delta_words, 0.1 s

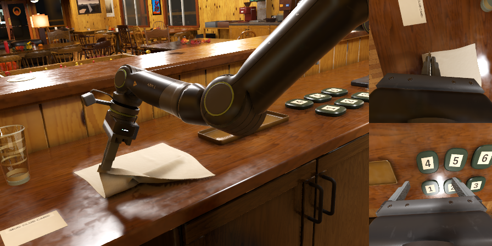R 458 249 1383, 0 100 0, 80 0 59, 110. L -211 345 774, -39 91 -13, -37 -2 93, 2. Camera 422, -2 31 95, 100 7 0

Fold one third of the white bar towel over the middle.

R right 0 tipaway 0 L left 22 down 21 away 17 tipnear 3 cw 4 tipleft 7 close 2
